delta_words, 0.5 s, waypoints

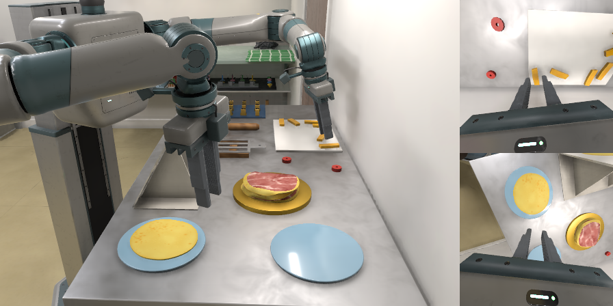R -45 347 603, 6 99 13, 46 -14 88, 28. L 279 420 1083, 25 97 3, -11 0 99, 31. Camera 478, -1 41 91, 100 2 0

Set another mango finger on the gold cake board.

R right 0 L right 9 down 33 tipaway 0
